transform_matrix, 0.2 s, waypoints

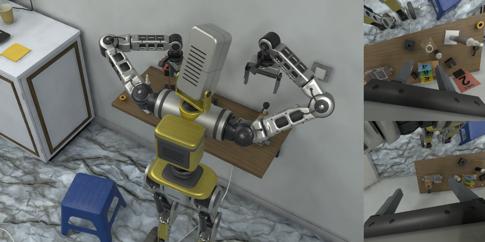R 232 -205 516, 0 0 -100, 0 100 0, 110. L 347 228 291, 0 0 -100, 55 84 0, 54. Base. Camera -1051 -462 1660, 62 29 -73, 44 -90 2
right matrix: -1.000 0.000 0.000 0.232 0.000 1.000 0.001 -0.205 0.000 0.001 -1.000 0.516; gripper: 0.110
left matrix: -0.835 0.550 0.001 0.347 0.550 0.835 0.001 0.228 0.000 0.002 -1.000 0.291; gripper: 0.054
base: 0.000 0.000 0.000

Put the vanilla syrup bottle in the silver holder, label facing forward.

right matrix: -1.000 0.000 0.000 0.232 0.000 1.000 0.000 -0.205 0.000 0.000 -1.000 0.516
left matrix: -0.795 0.607 0.001 0.342 0.607 0.795 0.001 0.241 0.000 0.002 -1.000 0.248
